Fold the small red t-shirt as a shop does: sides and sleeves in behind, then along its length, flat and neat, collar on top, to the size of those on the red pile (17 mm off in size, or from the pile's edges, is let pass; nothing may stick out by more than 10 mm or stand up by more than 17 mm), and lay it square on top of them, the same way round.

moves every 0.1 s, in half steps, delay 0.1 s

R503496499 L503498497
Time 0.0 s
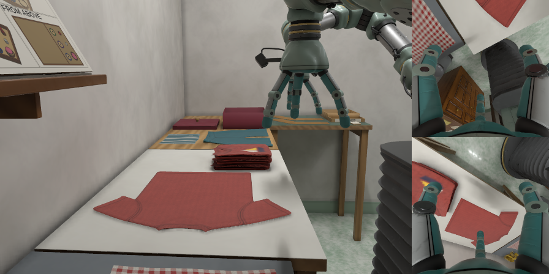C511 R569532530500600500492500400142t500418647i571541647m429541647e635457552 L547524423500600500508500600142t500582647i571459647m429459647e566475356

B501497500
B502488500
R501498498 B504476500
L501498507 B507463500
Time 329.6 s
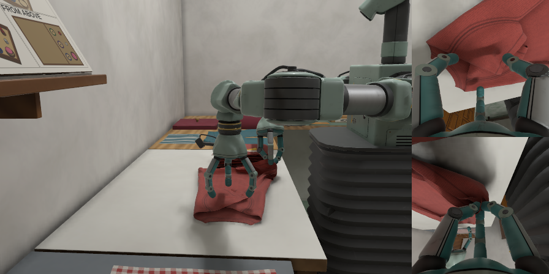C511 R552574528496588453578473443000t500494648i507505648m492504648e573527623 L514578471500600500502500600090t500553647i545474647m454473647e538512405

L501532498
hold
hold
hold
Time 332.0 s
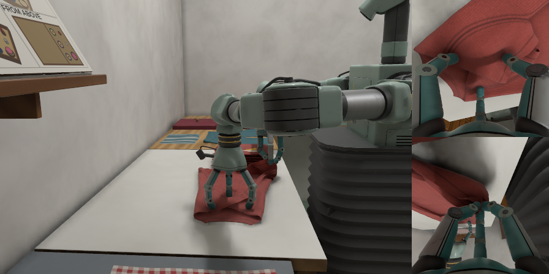C511 R552574528496588453578473443000t500494648i507505648m492504648e573527623 L514585471500600500503500600090t500553647i545474647m454473647e538516405

R507496494 L501500483t500500499
R505496494 L501500478t500499499
R503496493 L500500476i500499499
L499500473m501500499
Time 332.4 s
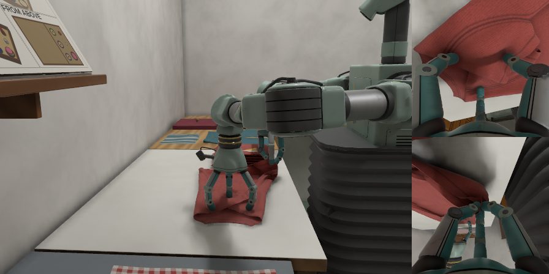C511 R553574527496588453578473443000t500494648i507505648m492504648e573527622 L514585469500600500503500600090t500553646i546474647m454473647e539517403

R501498492 L500500471i501499499
R501498492 L498498471i501499500
R502498490 L499498469
R502496490 L499498469
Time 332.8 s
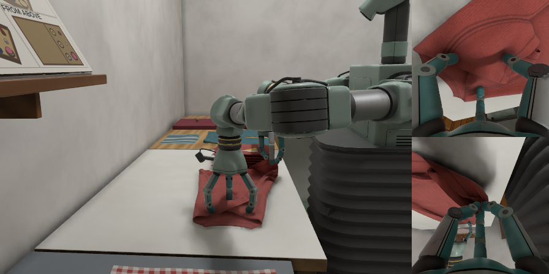C511 R552574526496588453578473443000t500494648i507505648m492504648e572527621 L514585465500600500503500600090t500553646i546474646m455474646e541516400

R504496491 L499498467t500499501
R502496490 L499498467m500500501
R502498490 L499498467
R502498490 L499498467
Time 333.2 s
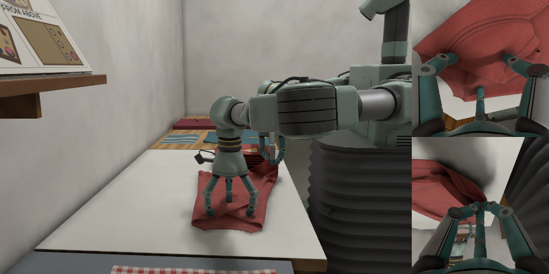C511 R553574525496588453578473443000t500494648i507505648m492504648e571527620 L513585460500600500503500600090t500553647i546473646m454474646e543516397

R502498490 L499500469
R502498490 L499500469
R502498490 L498500471i500500501
R500498491 L500498471
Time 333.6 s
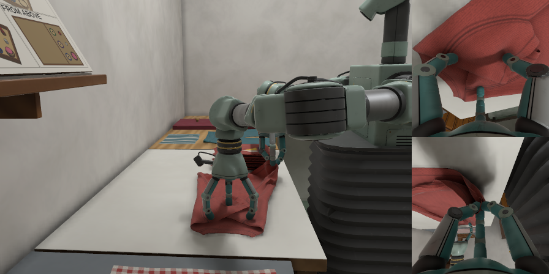C511 R553574524496588453578473443000t500494648i507505648m492504648e570527619 L513585456500600500503500600090t500553647i546473646m454474647e545516393

R500498491 L499498473t500498500m500499500
R501498492 L500498476
R501496492 L501500478
L500500480
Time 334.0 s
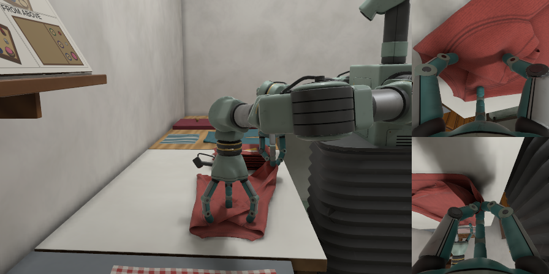C511 R552574522496588453578473443000t500494648i507505648m492504648e568527618 L512585451500600500504500600090t500553647i546474647m454474647e547516390

R502496495 L501500483m499500500
R502498496 Lt500499500
hold
Li499499500
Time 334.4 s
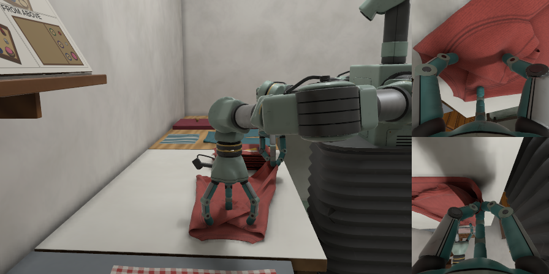C511 R552573521496588453578473443000t500494648i507505648m492504648e568527617 L512585449500600500503500600090t500553647i546474647m454474647e548516389

Li499499499
Lm500499500
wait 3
Li501500500
R502496501
hold
Lt500500499
R502498501
R502498501
Lt500499500m500499499
Li501500501
L502488501t500491501i492504501m507504500
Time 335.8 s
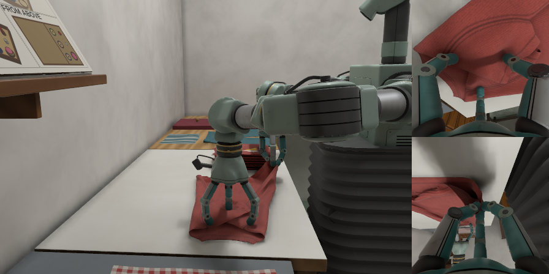C511 R552573521496588453578473443000t500494648i507505648m492504648e568527617 L512585448500600500503500600090t500553646i546473646m454473646e549516389

L500472504t500487500i489506500m511506500
L501454507498500499500m511506501
L500444511t500488500i490506500m510506500
L500446515498494499500t500489500i490506500m510506500
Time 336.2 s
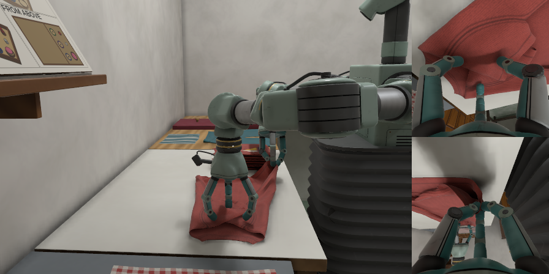C511 R552574521496588453578473443000t500494648i507505648m492504648e568527617 L512581449500600500503500600065t500540646i535479647m465479647e548513389

L500460520500486500500t500489500i490506500m510506500
L499474526500476500500t500496499i494504498m506504498
L500482530500470500500t500487496i483510494m517510494
L500486535499466502500t500499500i498501500m502501500
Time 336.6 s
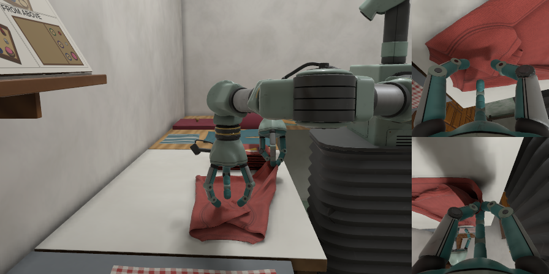C511 R552573521496588453578473443000t500494648i507505648m492504648e568527617 L512576452500600500494500600039t500528645i524486645m476486645e547511392

L502488540499462502500t500492498i491505497m509505497
L501488547499460502500t500504502i505497503m495497503
L502488554500458500500
L500490559500456500500t500504502
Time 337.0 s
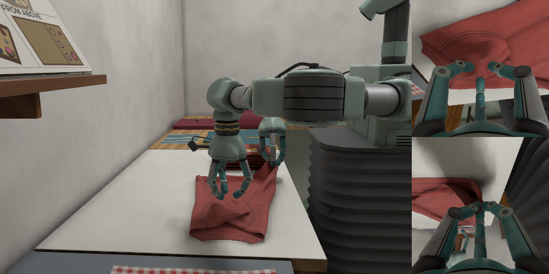C511 R552573521496588453578473443000t500494648i507505648m492504648e568527617 L512574458500600499476501597032t500525645i520488645m480488645e544511395

L500490564500454500500
L501492566500452500500
L500494568500452500500
L501494571500452500500
